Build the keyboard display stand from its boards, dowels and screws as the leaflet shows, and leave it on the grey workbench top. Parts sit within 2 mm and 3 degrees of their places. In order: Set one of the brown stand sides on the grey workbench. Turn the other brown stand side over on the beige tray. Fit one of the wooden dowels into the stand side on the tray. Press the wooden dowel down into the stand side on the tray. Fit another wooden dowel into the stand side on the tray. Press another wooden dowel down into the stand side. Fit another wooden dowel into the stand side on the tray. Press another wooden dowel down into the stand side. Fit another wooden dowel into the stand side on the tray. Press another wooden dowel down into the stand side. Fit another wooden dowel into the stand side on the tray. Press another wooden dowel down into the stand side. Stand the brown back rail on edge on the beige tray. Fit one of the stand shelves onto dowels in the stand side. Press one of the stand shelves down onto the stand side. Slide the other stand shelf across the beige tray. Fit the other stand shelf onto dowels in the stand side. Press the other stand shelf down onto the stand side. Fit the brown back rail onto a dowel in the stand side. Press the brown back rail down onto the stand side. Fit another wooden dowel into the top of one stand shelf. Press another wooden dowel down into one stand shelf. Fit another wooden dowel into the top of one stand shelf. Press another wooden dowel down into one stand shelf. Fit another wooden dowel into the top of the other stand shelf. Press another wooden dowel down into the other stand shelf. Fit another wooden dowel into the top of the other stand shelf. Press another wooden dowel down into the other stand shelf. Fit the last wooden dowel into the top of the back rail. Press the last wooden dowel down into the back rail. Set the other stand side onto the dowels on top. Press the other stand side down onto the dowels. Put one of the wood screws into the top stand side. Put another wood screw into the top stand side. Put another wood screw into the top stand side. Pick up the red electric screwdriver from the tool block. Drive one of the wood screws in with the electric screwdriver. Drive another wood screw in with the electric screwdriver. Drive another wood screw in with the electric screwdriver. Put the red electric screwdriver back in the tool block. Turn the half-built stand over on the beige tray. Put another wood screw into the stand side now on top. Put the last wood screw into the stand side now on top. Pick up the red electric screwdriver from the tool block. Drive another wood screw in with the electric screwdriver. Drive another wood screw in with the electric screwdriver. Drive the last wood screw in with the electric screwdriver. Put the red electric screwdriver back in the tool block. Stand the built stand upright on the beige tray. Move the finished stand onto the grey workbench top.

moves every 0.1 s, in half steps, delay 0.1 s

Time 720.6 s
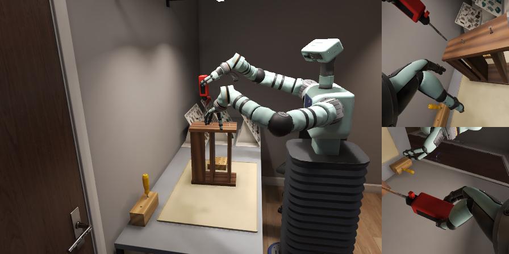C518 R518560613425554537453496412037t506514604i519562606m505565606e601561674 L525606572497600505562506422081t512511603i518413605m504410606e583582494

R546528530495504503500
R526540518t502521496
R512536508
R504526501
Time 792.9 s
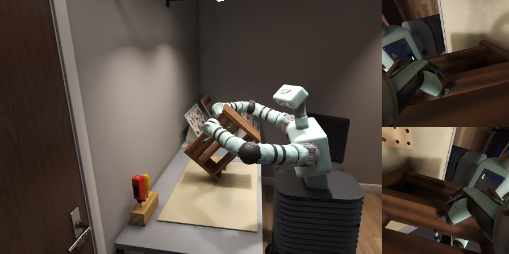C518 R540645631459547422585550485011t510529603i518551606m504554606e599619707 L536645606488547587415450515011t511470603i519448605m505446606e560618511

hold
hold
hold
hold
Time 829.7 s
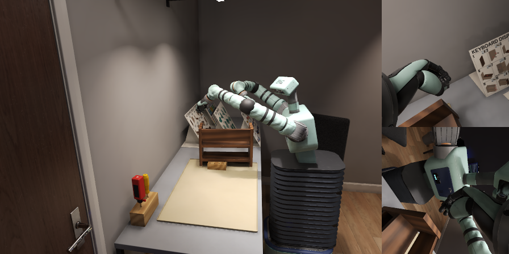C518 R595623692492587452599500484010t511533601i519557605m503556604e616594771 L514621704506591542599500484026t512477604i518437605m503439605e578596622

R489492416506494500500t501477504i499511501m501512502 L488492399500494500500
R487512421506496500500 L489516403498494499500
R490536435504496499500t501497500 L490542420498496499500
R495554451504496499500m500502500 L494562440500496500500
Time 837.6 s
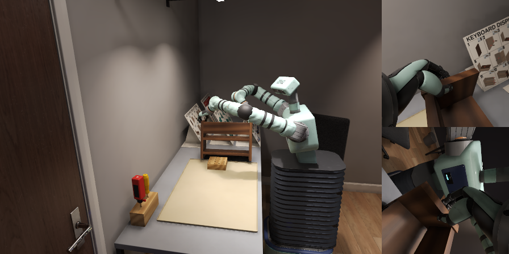C518 R597644698492590458598500481010t510525604i523547605m504549605e617601778 L517643712508591542598500482010t513469603i520447606m504446605e574605625

R498512501502500501500t505529488i494487494 L503518505499502498500
hold
hold
Rt508529488i497481492 L505512506
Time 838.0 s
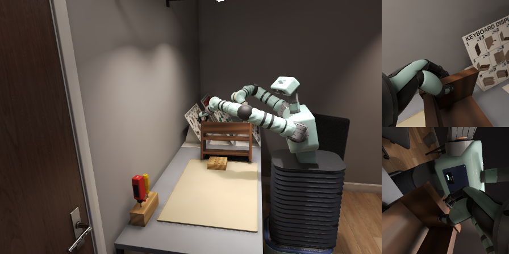C518 R597645698492591458598500481012t508525604i518550606m504550606e617602778 L517644712508590542598500481012t513471604i520447606m504446605e574606625

R500504500500500500500
R501506498 L503512503
R499506496 L504512499
R499506489 L502512492
R497506482 L501514488
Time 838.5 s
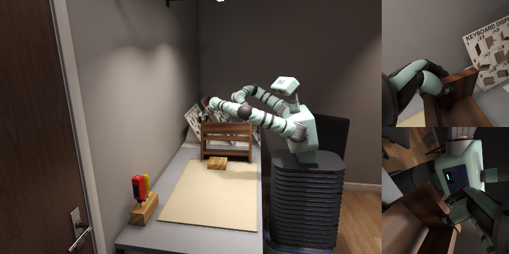C518 R597645697492590458598500481012t508525604i517549606m504550606e616602778 L516644711508590542598500481012t513471604i520447606m504446605e574606624

R497508476 L499514481
R495508474 L500516477
R495508476 L500516479t504475489m500509497
R497508480 L500516485
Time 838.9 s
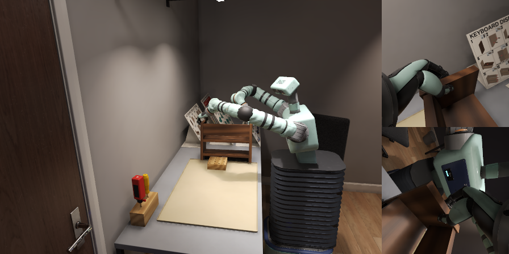C518 R596646692492591458598500481012t508525604i517549606m504550606e613602774 L515645706508590542598500481012t513471604i520447606m504446605e573606620

R499508489 L502514492
R499506496
hold
L502512499
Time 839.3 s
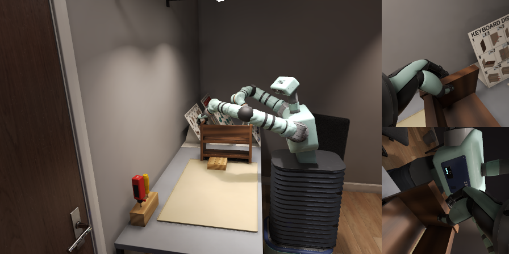C518 R596646690492590458598500481012t509525604i517549606m504550606e611602772 L515646704508590542598500481012t514471604i520447606m504446605e573606617

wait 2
R499512496t503515496i500490497m500495498 L504518501t502487495i498510497m500505498
Rt500499500i500499500m500499500 Lt499500500i500501500m500501500
Ri500501500m500501500 Lt500501500i500499500m500499500
Rt500499500i500501500m500502500 Lt499502500i500499500m500499500
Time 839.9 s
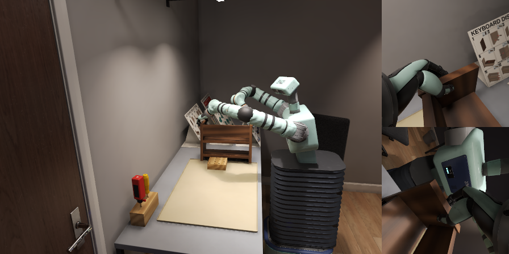C518 R595648689492590458598500481014t509524605i517551607m504551606e611603772 L515647704509591542598500481014t514472604i520445606m504445606e573606617

Rt500498499i500501499m500502499 Lt500502500i500498500m500498500
Rt500497499i500502499m500502499 Lt500502500i500498500m500497500
Rt501493500i499509499m500508499 Lt500509500i500493499m500492499
Rt502492501i500513499m500510500 Lt499510500i499493499
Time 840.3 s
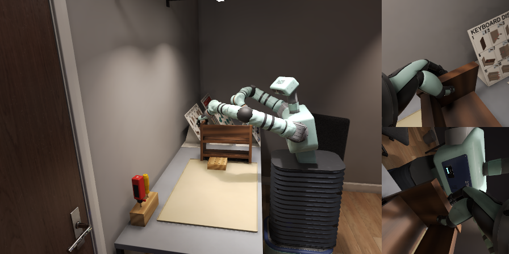C518 R595648689492591458598500481022t509521604i517555606m504555605e611603772 L515648705509591541598499481022t514476604i520442606m504441606e573607617

Rt503495501i500509500m500508500 Li498495499m500497499
Ri501503500
Rm499501500 Li499500500m499501500
hold
hold
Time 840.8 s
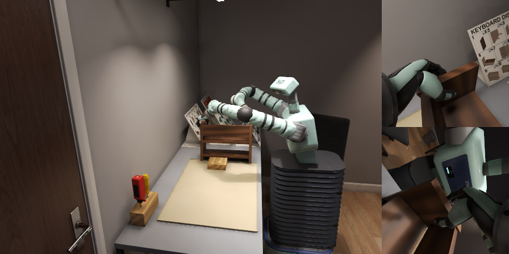C518 R595648689492591458598500481035t512516605i518563606m504563605e611603772 L515648704509591541598499481034t513484604i518437605m504437605e573607617

L502498499
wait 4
R502498499 L503498497
hold
hold
hold
R502504499 L502504499
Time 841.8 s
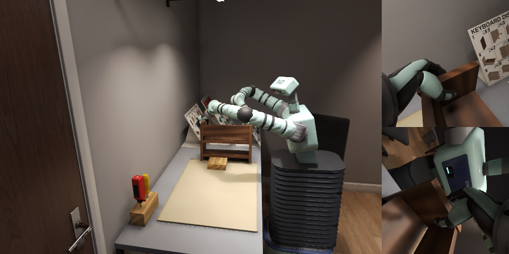C518 R595648689492591458598500481035t512516605i518563606m503563605e611603772 L515648704509591541598499481034t513484604i518437605m503438605e573607617

R502510499 L501510498
R502512501 L498510499
R502510501 L498510499
L501506498
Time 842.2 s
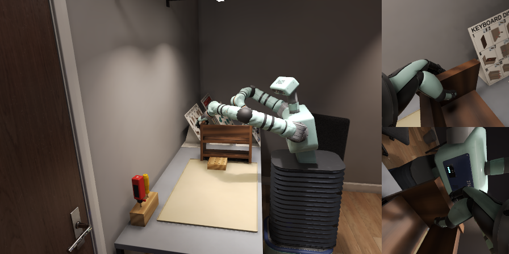C518 R595650689492591458598500481035t512516605i518563606m503563605e610604772 L515650704509591541598499481034t513484604i518437605m503438605e573608617

R502500499
hold
hold
Rt501504500i500496500m500497500 Lt500498500i500502500m500502500
Rt501506500i500494500m500495500 Lt500496500i500504500m500504500
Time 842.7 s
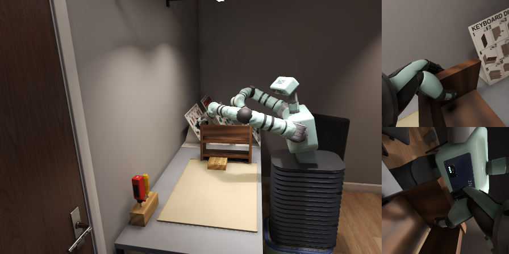C518 R595651689492591458598500481034t512516605i518562606m503563605e610604772 L514651704509591541598499481033t513484604i518438605m503438605e573608617

Ri500494500m500495500 Li500504500
Rt500505500i500494500m500495500 Lt500496500i500505500m500504500
Rt500505500i500494500m500494500 Li500504500m500504500
Rt500505500i500494500m500494500 Lt500497500i500504500m500504500
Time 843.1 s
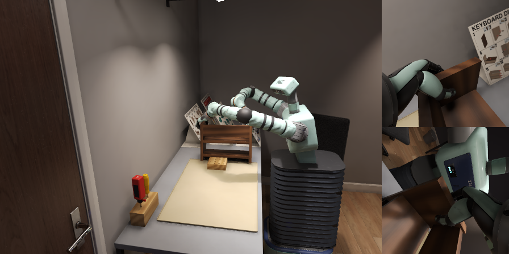C518 R595651689492591458598500481020t513523605i518554606m503556606e610604772 L514651704509591541598499481024t513479604i518443605m503443605e573608617

Rt500505500i500494500m500494500 Lt500497500i500504500m500504500
Rt500500499i500497500m500494500 Lt500497500i500504500m500504500
Rt500506498i500495498m500498499 Lt500497500i500505500m500504500
Rt502519493i499487495m501494497 Lt500497500i500503500m500499500
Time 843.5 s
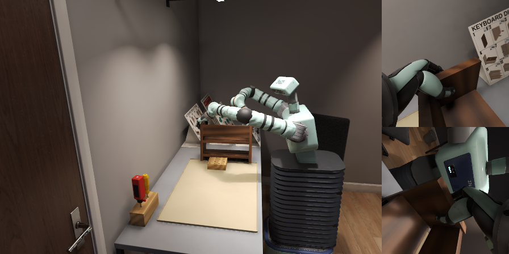C518 R595651689492591458598500481015t513524605i518552606m503552606e610604772 L514651704509591541598499481018t513477604i518447605m503446605e573608617

Rt503531487i499480491m501491495 Lt500497500i500499500
Rt504533485i498478490m501489495 Lt500496499i499504498m500502499
Lt501484495i499513496m501507498
Ri502478490m500489495 Lt503474489i499521492m501511496
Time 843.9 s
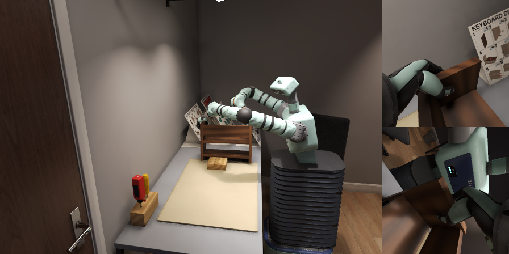C518 R595651689492591458598500481012t512527604i516551605m504551605e610604772 L514651704509591541598499481015t513475604i518447605m503446605e573608617

Lt503470486i499522491m501511496
Li497522490m500511496
Lt503470485
hold
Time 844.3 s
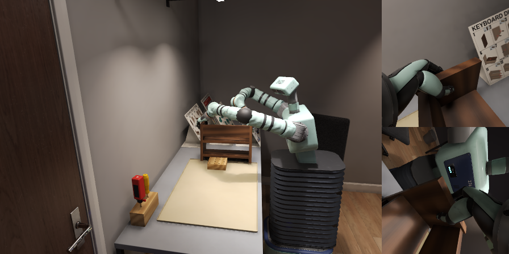C518 R595651689492591458598500481012t512527604i517551605m503551605e610604772 L514651704509591541598499481012t512473604i517449605m504448605e573608617

Lm501511495
hold
R502494501 L502496499
R502492499 L502492499
R502484499 L502484499
R502474499 L502476499
R506470500502500501500 L505468497504500501500
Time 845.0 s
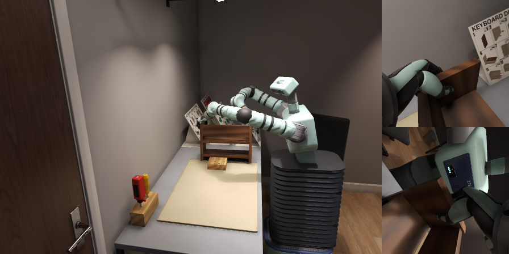C518 R594649689492591458598500481007t514529604i517548605m503550605e610603772 L514650704509591541598499481007t512471603i516452605m504450605e573608617

R508470502504500499500t503530485i499479490m501489495 L509466498t505472486i500521490m500511495
R507476504506500500500 L508472502506500500500
R507482506508500500500 L508480507509500498500
R507488512509502498500 L508482509509500498500
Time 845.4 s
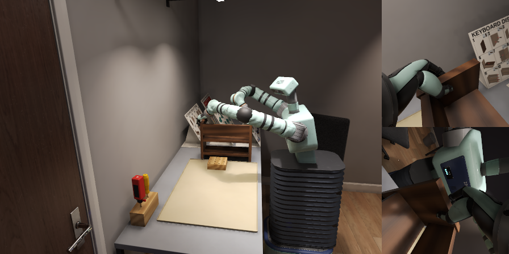C518 R595646690493593463598500481008t515529604i518549605m504550605e611601770 L515646705510589545598499481008t511471603i517452605m504450605e573607616

R508484517509502498500t502531484i498477489 L507486512509500498500
R509486519506500500500e508490502 L510490517507500498500
R510490522504500499500e508494507 L511490518506500500500t505470485
R510492522e508498509 L511490518
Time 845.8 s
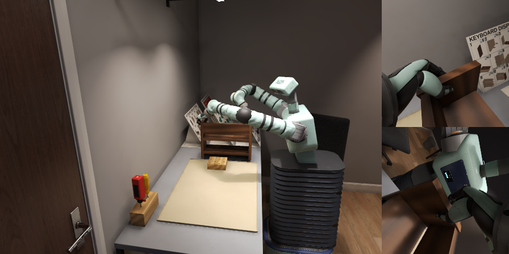C518 R596645695494594467598500481010t514528605i518550606m504551605e613599772 L515645709510586550598499481010t511473604i518451605m503450605e573608618

R507492519502500501500 L510492517
R506492514 L507492512
R505492510 L507492506t506468484m501511495
R507492506 L508490502
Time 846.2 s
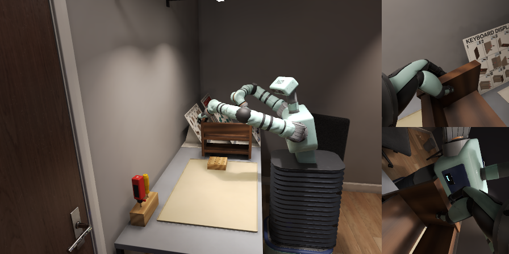C518 R597645698494595468598500481012t514527605i518551606m504551606e615599774 L516646713510586550598499481011t511474604i518450606m503449605e573608621

hold
hold
hold
hold
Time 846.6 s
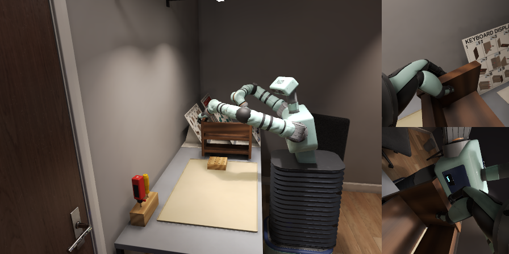C518 R597645699494595468598500481012t514527605i518551606m503551606e615599775 L516645713510586550598500481012t511474604i518450606m504449605e573608621

R504490499
L507490496
R507488498 L508490494
hold
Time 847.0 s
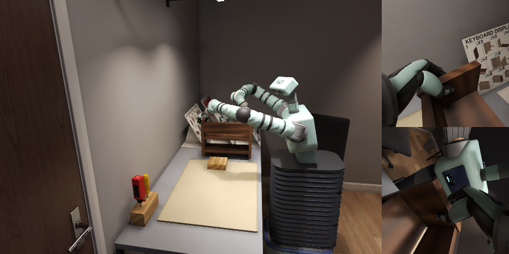C518 R597645699494595468598500481012t514527605i518551606m503551606e615599775 L516645713510586550598500481012t511474604i518450606m504449605e573608621

hold
hold
R504496499 L507494498
R504500499 L507498498
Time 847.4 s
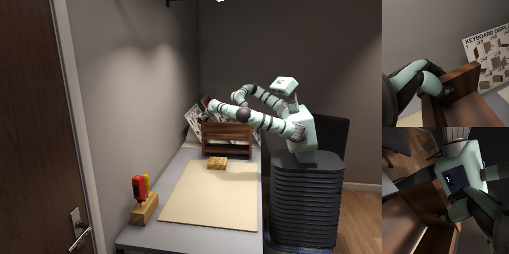C518 R597645698494595468598500481012t514527605i518551606m503551606e615599775 L516646713510586550598500481012t511474604i518450606m504449605e573608621

R504504499 L506502495
R504506499 L506504495t507467483
R504506499 L507506496
R504504499 L507504498
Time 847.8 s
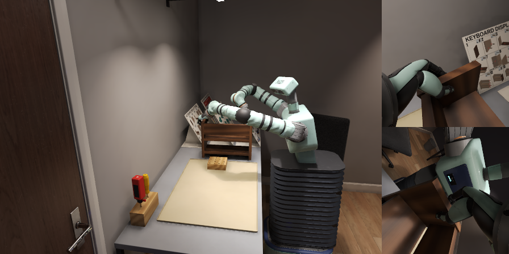C518 R597648698494595468598500481012t514527605i518551606m503551606e615600775 L516648713510586550598500481012t512474604i518450606m504449605e572609621

R504500499 L505500497
R504498499 L506496495
L507494496
hold
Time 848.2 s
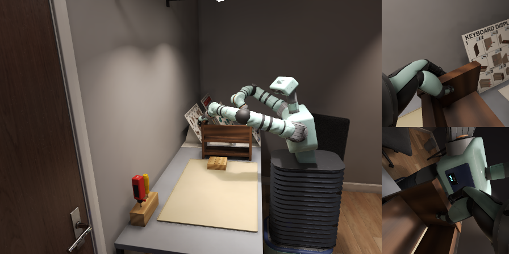C518 R597650699494595468598500481012t514527605i517551606m503551606e614601775 L516650713510586550598500481012t512474604i518450606m504449605e572610620

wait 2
R503500497t500518494i499486495m500494498 L505498497t503482494i499512496m500506498
Rt500499500i500499500m500499500 Lt499500500i500501500m500501500
Ri500501500m500501500 Lt500501500i500499500m500499500
Rt500499500i500502500m500502500 Lt500501500i500499500m500499500
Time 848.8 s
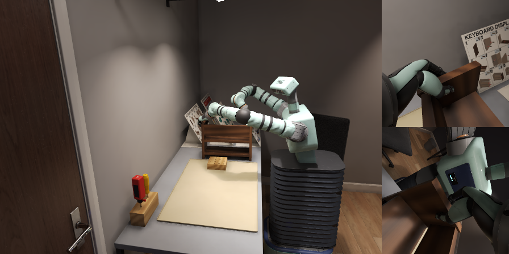C518 R597650699494595468598500481013t514525605i517551606m503552606e614601775 L517650714510586551598500481013t512474604i518449606m504448606e572610621

Rt500499500i500502500m500502500 Lt500502499i500499499m500498499
Rt500498500i500502500m500503500 Lt500503499i500498499m500498499
Rt499493499i500508499m500508499 Lt500507500i500492499m500492499
Rt499490499i500512499m500512499 Lt501511501i500486499m500488500
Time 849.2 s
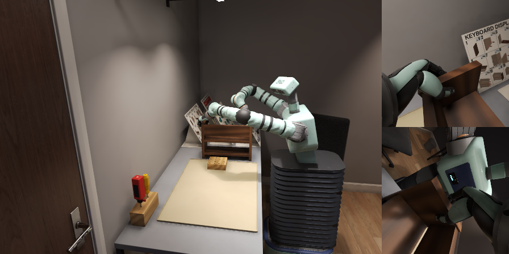C518 R597650698494595468598500481018t514523605i517554607m503554606e614601775 L517650713510586551598500481018t512477604i518446606m504446605e572610621

Rt499488499i500513499m500513499 Lt501512501i500487500m499488500
Rm500508500 Lt501508500
hold
Rt500498500
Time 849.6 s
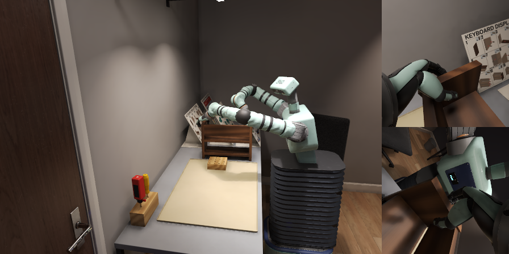C518 R597650698494595468598500481043t513512604i517567606m503568605e614601775 L517651713510586551598500481043t513488605i518432605m504433605e572611621

hold
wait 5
L501496498
R500498500
L502496501
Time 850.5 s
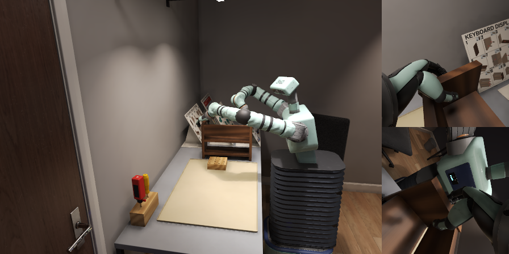C518 R597650698494595468598500481046t513510604i517568605m503568605e614601775 L516650713510586550598500481045t513489604i518432606m503432605e572611621

R502498499
hold
R502494499 L504494499
R502480499 L505480497
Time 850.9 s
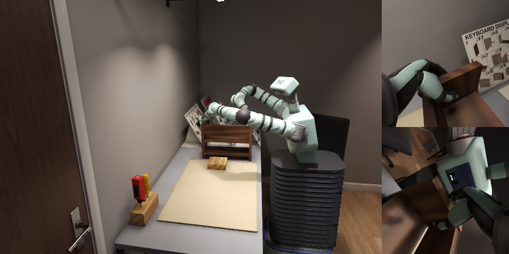C518 R597650698494595468598500481046t513510604i517568605m503568605e614601775 L516650713510586550598500481045t513489604i518432606m503432605e572611621

R504466499 L503464497
R504458499 L502458499
R502456499 L504456499
R502450499 L504448499
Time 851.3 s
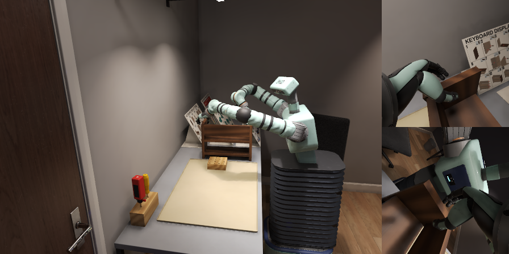C518 R597644698494595468598500481046t513510604i517568605m503568605e615599775 L516644713510586551598500481045t513489604i518432606m503432605e573608621

R502440499 L502438499
R502430499e510472486 L502430499
R502424499 L502422499
R503422497 L504420499
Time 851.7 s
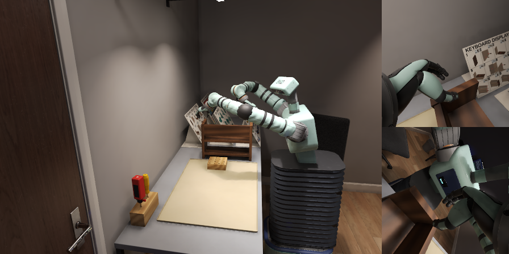C518 R597629699494595468598500481046t513510604i517568605m503568605e618592772 L516630713510586551598499481045t513489604i518432606m503432605e576601624

R503428497 L504426499
R502456499 L502454499
hold
hold
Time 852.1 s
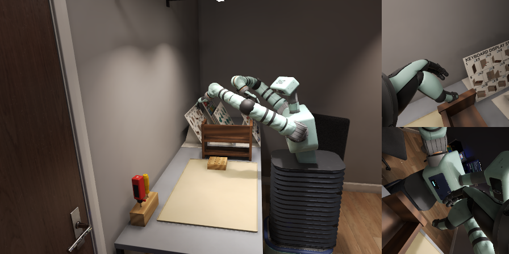C518 R597617698494595468598500481046t513510604i517568605m503568605e619589770 L517618713510586550598499481045t513489604i518432606m503432605e578598627

hold
hold
hold
hold
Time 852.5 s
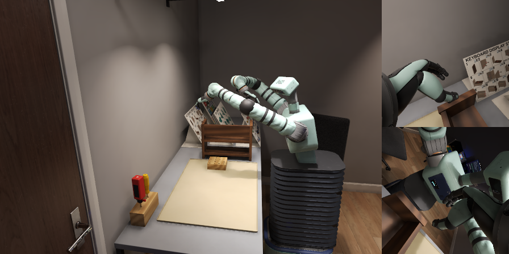C518 R597618698494595468598500481046t513510604i517568605m503568605e619589770 L516618713510586550598499481045t513489604i518432606m503432605e578598627

hold
hold
hold
hold
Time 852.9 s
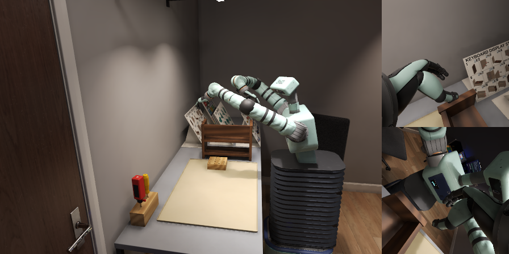C518 R597618698494595468598500481046t513510604i517568605m503568605e619589770 L516618713510586550598500481045t513489604i518432606m503432605e578598627

hold
hold
hold
hold
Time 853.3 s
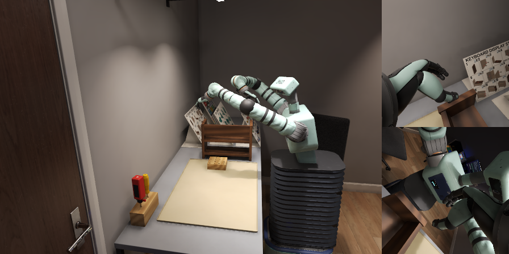C518 R597618698494595468598500481046t513510604i517568605m503568605e619589770 L516618713510586550598500481045t513489604i518432606m503432605e578598627

done
